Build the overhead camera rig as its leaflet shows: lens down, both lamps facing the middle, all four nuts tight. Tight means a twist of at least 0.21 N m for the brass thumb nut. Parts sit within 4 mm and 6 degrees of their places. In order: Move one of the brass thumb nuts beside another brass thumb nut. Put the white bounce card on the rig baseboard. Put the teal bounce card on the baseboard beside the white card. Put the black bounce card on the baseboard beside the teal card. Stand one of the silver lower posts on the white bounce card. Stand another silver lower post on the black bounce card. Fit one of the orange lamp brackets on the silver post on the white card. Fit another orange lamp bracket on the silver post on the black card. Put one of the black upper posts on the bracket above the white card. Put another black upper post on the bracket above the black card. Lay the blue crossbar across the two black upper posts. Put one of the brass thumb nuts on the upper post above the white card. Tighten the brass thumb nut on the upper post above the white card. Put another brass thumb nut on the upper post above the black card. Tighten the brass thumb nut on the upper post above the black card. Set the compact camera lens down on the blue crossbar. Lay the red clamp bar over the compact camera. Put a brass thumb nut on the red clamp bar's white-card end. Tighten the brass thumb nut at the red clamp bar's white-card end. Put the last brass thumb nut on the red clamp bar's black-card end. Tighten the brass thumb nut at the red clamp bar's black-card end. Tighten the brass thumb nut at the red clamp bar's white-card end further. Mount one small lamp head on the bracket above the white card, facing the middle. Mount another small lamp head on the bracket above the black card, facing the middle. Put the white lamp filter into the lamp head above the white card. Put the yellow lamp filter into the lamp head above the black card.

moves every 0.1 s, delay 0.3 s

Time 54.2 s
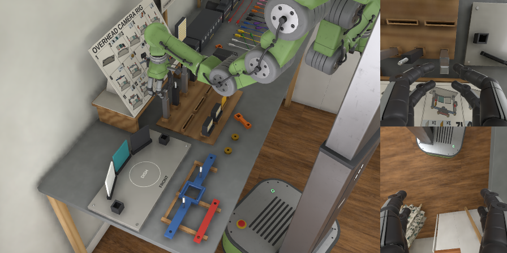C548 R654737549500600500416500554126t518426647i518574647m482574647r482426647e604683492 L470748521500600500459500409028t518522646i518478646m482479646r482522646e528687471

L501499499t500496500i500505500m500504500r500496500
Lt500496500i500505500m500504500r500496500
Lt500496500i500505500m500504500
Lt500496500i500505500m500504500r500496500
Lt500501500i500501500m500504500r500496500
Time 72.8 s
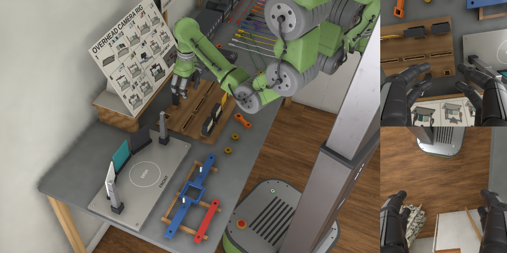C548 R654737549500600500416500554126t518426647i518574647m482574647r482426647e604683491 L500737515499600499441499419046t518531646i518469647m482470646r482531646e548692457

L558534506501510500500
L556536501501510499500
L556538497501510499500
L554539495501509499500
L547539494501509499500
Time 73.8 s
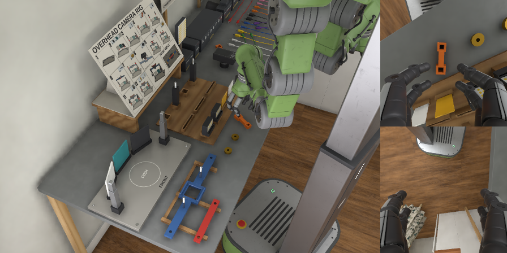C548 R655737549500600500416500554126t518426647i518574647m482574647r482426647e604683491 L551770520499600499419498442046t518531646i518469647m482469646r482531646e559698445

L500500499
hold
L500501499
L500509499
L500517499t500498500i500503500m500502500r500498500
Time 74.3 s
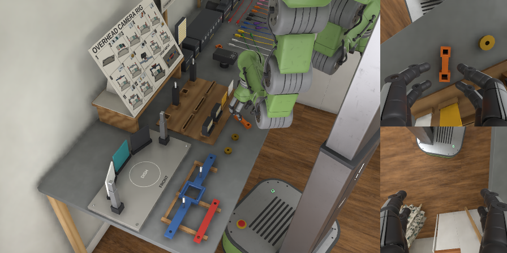C548 R654737549500600500416500554126t518426647i518574647m482574647r482426647e604683491 L552774520500600499418499443046t518531646i518469647m482469646r482531646e559699445

L500520499t500495500i500505500m500504500r500496500
L500518501i500505500m500504500r500496500
L500511500t500495500i500505500m500504500r500496500
Lt500495500i500505500m500504500r500496500
Lt500495500i500505500m500504500r500496500
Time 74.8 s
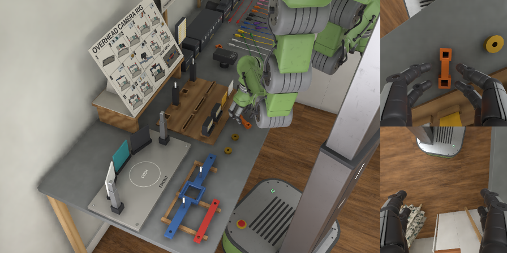C548 R655737549500600500416500554126t518426647i518574647m482574647r482426647e604683491 L552782520500600499418499443038t518527646i518473647m482472646r482528646e559699446

Lt500495500i500505500m500504500r500496500
Lt500496500i500505500m500504500r500496500
Lt500496500i500505500m500504500r500496500
Lt500496500i500505500m500504500r500496500
Lt500496500i500505500m500504500r500496500
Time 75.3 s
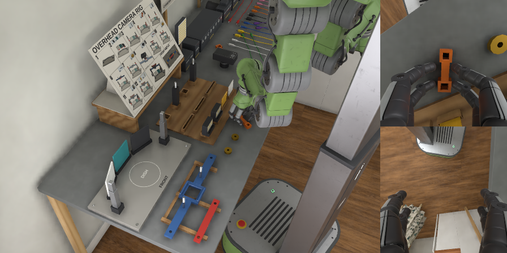C548 R655737549500600500416500554126t518426647i518574647m482574647r482426647e604683491 L552783520500600499418499443025t518520646i518479647m482478646r482523646e559699447

Lt500496500i500505500m500499500r500501500
Lt500495500i500505500m500499500r500501500
L500499499t501500500i500502500m500501500r500499500
L500491499t500493497i500512495m500514496r500486496
L498480500500499500500t500484492i500524487m500525489r500475489
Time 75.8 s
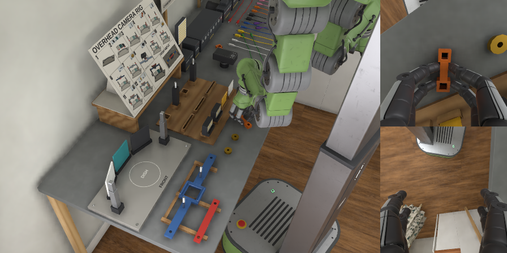C548 R655737549500600500416500554126t518426647i518574647m482574647r482426647e604683491 L552783520500600500418499443012t518514647i518486647m482479647r482521647e559699446

L490465503500497500500t500478489i500531482m500532484r500468484
L481454504500496500500t500479489
L469450506500495500500i500529483
L459452506499495500500
L452455506499495500500
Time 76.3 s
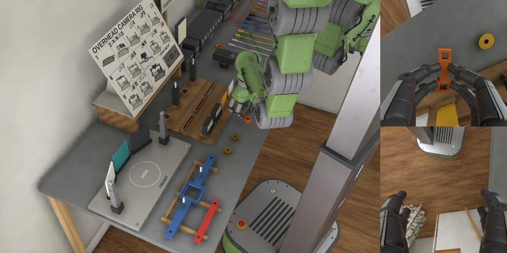C548 R655737549500600500416500554126t518426647i518574647m482574647r482426647e604683491 L548769521500600500420500440008t519512646i518489646m482482646r482518646e559698445

L449459505499495501500
L446462501499494501500
L445463496499494501500
L445468486499495500500
Re500501500 L446473477499495501500e485488507
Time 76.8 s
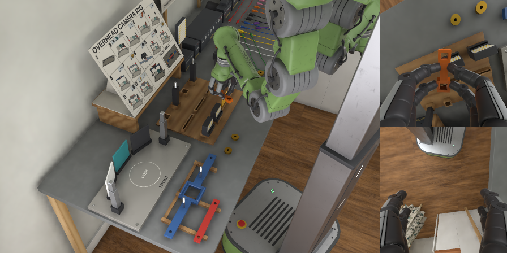C548 R654737549500600500416500554126t518426647i518574647m482574647r482426647e604683492 L524747523500600500426500433008t519512646i518488646m482482646r482518646e555696453

L449481466499495501500
L452487459500495501500
L455493453499495501500
L457495450499494501500
L461498447499494500500
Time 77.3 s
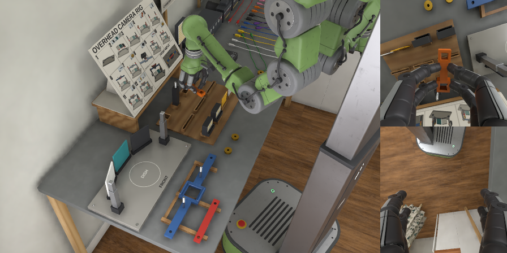C548 R654737549500600500416500554126t518426647i518574647m482574647r482426647e604683492 L497735510500600500432501426008t519512646i518488646m482482646r482518646e548691456

L465499446499495500500
L466500444499495501500
L467499443499495501500
L469499441499495501500
L471500440499495501500
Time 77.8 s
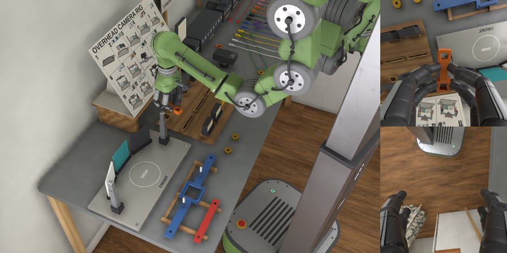C548 R654737549500600500416500554126t518426647i518574647m482574647r482426647e604683492 L478733486501600500439501421008t519512646i518488646m482482646r482518646e545690452

L473500440499494501500
L474501439499494500500
L475500438499495500500
L476499437499495501500
L477499437498495501500
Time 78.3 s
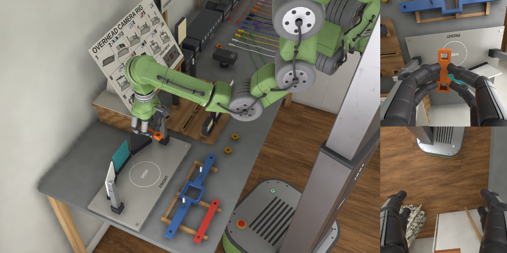C548 R654737549500600500416500554126t518426647i518574647m482574647r482426647e604683492 L463733455500600501448501415008t519512646i518488646m482482646r482518646e538689447

L477499438498495500500
L478500442499495500500
L480501448499495501500
L487503463
L493504478499499501500
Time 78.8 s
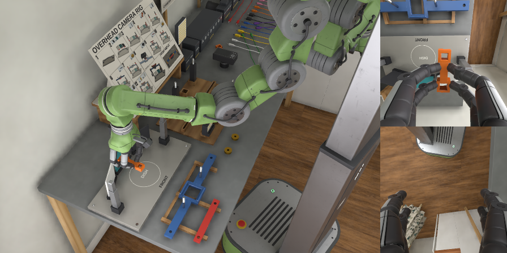C548 R654737548500600500416500554126t518426647i518574647m482574647r482426647e604683492 L449734420501600500456501410008t519512646i518488646m482482646r482518646e523684436

L498503491
hold
L501499500
hold
hold
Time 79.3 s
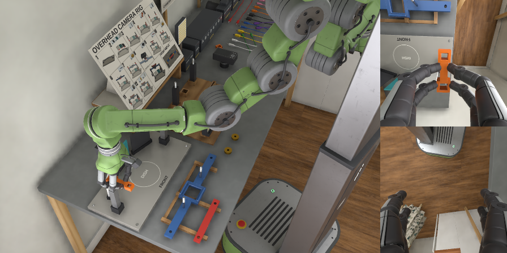C548 R654737548500600500416500554126t518426647i518574647m482574647r482426647e604683492 L445736409500600500459500409008t519512646i518488646m482482646r482518646e518682432

L499501500
L498502501
L498503503
L500504503500500501500
L501505502
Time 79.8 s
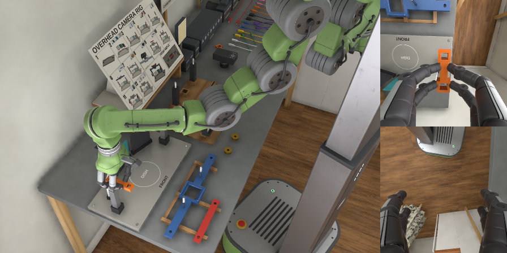C548 R654737548500600500416500554126t518426647i518574647m482574647r482426647e604683491 L445736409500600499459499409008t519512646i518488646m482482646r482518646e518682432

L501504501
L501504500
L501504500
L501505500
L502505500
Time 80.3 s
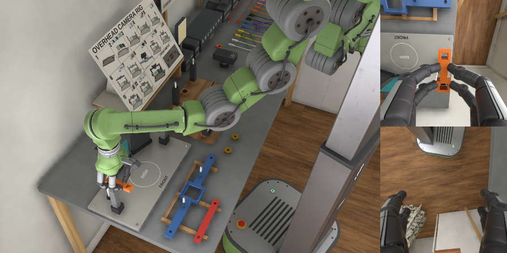C548 R654737549500600500416500554126t518426647i518574647m482574647r482426647e604683492 L444739410499600499459499409008t519512646i518488646m482482646r482518646e518682432

L502504500
L501504500
L500504500
L501505500
L501505500
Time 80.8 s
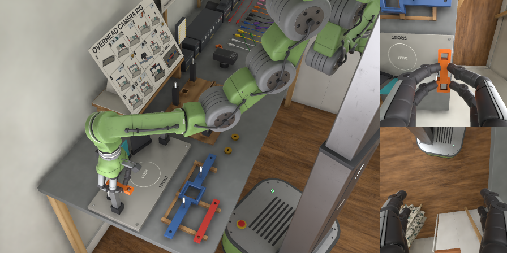C548 R654737548500600500416500554126t518426647i518574647m482574647r482426647e604683492 L444742410499600499459499409008t519512646i518488646m482482646r482518646e518683432

L501505500
L501504500
L501504500
L501505501
L501505501
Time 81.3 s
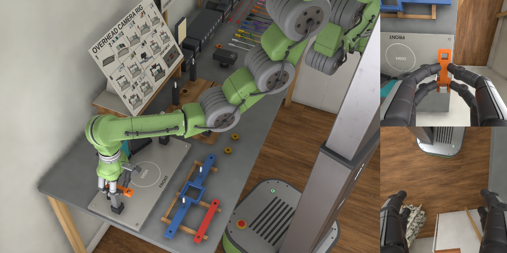C548 R654737548500600500416500554126t518426647i518574647m482574647r482426647e604683492 L444745410499600499459499409008t519512646i518488646m482482646r482518646e518683432

L501505500t499480490i501529484m501530485r501469485
L501504500
L501504500
L501503501
L501502501
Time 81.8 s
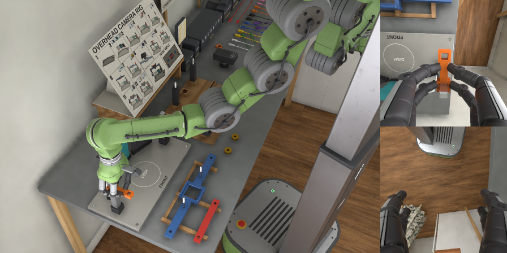C548 R654737549500600500416500554126t518426647i518574647m482574647r482426647e604683492 L444748410499600499459499409008t518512646i518488646m482482646r482518646e518684432

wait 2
Lt500485493i501522489m501524490r501476490
L501499499t500495498i500508497m500509497r500491497
Lt500501500i500499500m500499500r500501500
Lt500501500i500499500m500499500r500501500
Lt500501500i500499500m500499500r500501500
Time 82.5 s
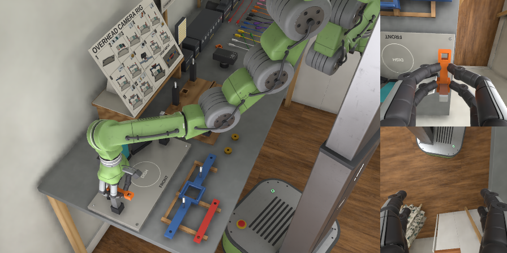C548 R654737548500600500416500554126t518426647i518574647m482574647r482426647e604683492 L444749410499600500459499409009t518513646i518488646m482482646r482518646e518684432

L501498501t500502500i500498500m500499500r500502500
L501493501t500507500i500493500m500495500r500505500
L502487501t500513500i500485500m500488500r500511500
L502477500501502500500t500514500i500485500m500488500r500511500
L502468500500504500500t500502500i500496500m500499500r500501500
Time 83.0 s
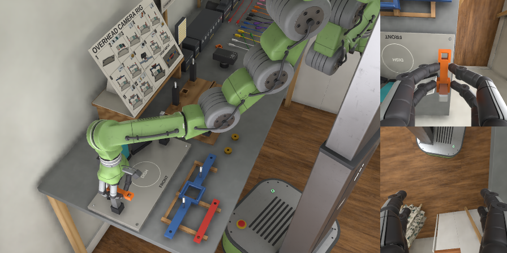C548 R654737548500600500416500554126t518426647i518574647m482574647r482426647e604683492 L444749410499600499459499409015t518516646i518485646m482479646r482521646e518684432

L501462500500506499500t500503500i500496500m500498500r500502500
L501461501500506499500t500507500i500493500m500494500r500507500
L501469500500504499500t500514500i500486500m500487500r500514500
L501481500t500517500i500483500m500483500r500517500
L501491500t500517500i500482500m500482500r500518500
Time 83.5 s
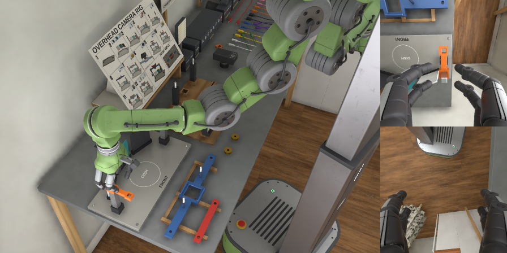C548 R654737549500600500416500554126t518426647i518574647m482574647r482426647e604683492 L444732410499600500452499412044t518530646i518471646m482469646r482531646e517681432

Lt500518500i500482500m500481500r500518500
Lt500513500i500486500r500513500
Lm500494500r500507500
hold
hold
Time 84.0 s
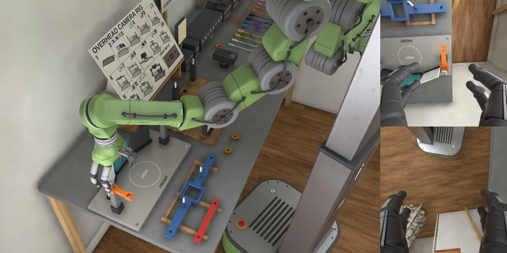C548 R654737548500600500416500554126t518426647i518574647m482574647r482426647e604683491 L444728410500600500451500413092t518554647i518447647m482445647r482555647e516679432

hold
L502498501
hold
hold
hold
B501498500
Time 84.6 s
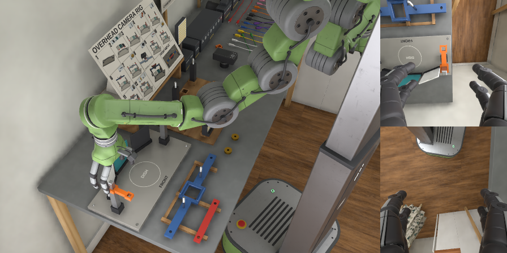C548 R654737548500600500416500554126t518426647i518574647m482574647r482426647e604683492 L444727410500600500451500413102t518559647i518441647m482441647r482559647e516679432

B504492500
B510484500
B515475500
B520466500
B524458500
B528452501
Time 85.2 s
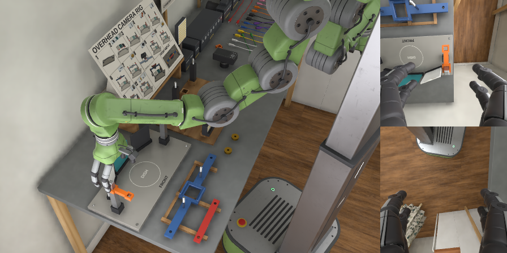C548 R655737551500600500416500554126t518426647i518574647m482574647r482426647e605683495 L445728413500600500451500413102t518559647i518441647m482441647r482559647e517679435

B531447501
B533444500
B534441500
B535439501
B536438501
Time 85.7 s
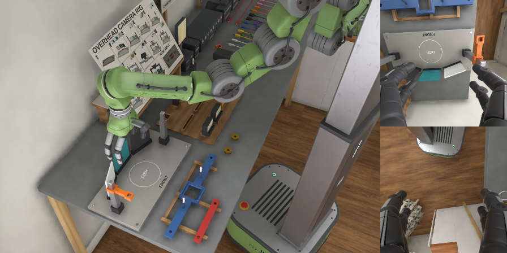C548 R661737577500600500416500554126t518426647i518574647m482574647r482426647e611683520 L451727439500600500451500413102t518559647i518441647m482441647r482559647e523679460

B536439500
B534442500
B531446500
B528451501
B525457501
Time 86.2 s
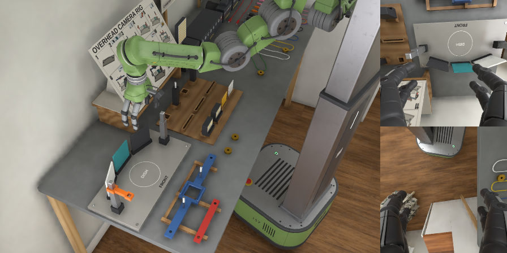C548 R669737617500600500416500554126t518426647i518574647m482574647r482426647e620683563 L460727478500600500451499413102t518559647i518441647m482441647r482559647e532679502

B521464500
B516472500
B511481500
B506490500
hold
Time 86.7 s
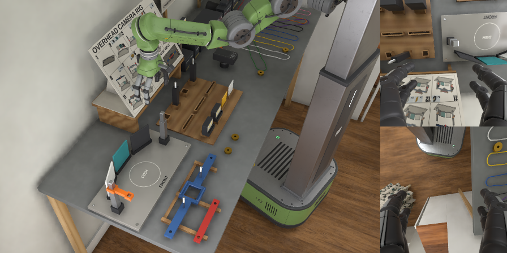C548 R675737641500600500416500554126t518426647i518574647m482574647r482426647e624683583 L465727502500600499452499413102t518559647i518441647m482441647r482559647e537679523

hold
hold
hold
L501499502
hold
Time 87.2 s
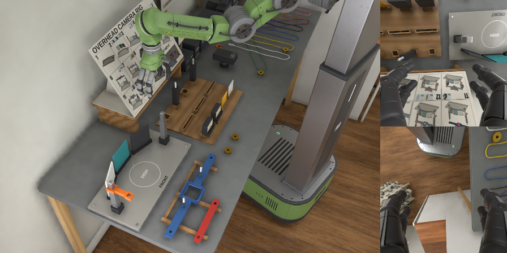C548 R676737647500600500416500554126t518426647i518574647m482574647r482426647e625683589 L466727508500600499451499413102t518559647i518441647m482441647r482559647e539679529

hold
hold
hold
L504493506500504500500
L508487516500508500500
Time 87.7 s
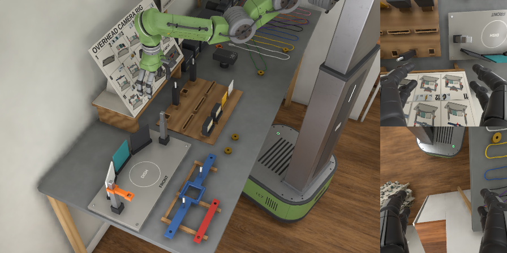C548 R676737647500600500416500554126t518426647i518574647m482574647r482426647e626683589 L466727508500600499451499413102t518559647i518441647m482441647r482559647e538679529

L514488534500515500500
L520494551500520500500
L525498562500524500500
L526500565500526500500
R501500500 L527503564501526499500
